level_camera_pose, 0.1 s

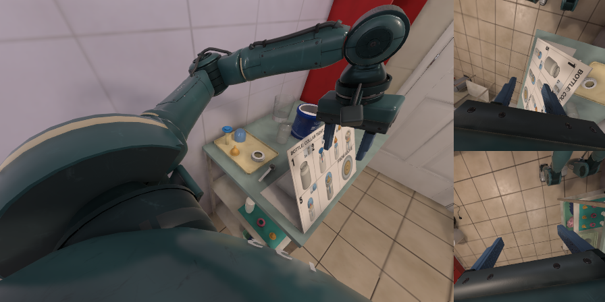R 445 270 -213, 0 100 0, -63 0 78, 110. L 262 230 250, 28 96 -6, -62 23 75, 53. Base. Head 51 44. Camera 538, 0 69 72, 100 0 0
R611567197500600500437500578110 L565557312528596494438523575053 B500500500 E500500

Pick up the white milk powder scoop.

R611568197500600500437500578110 L558556324530595492438526574031
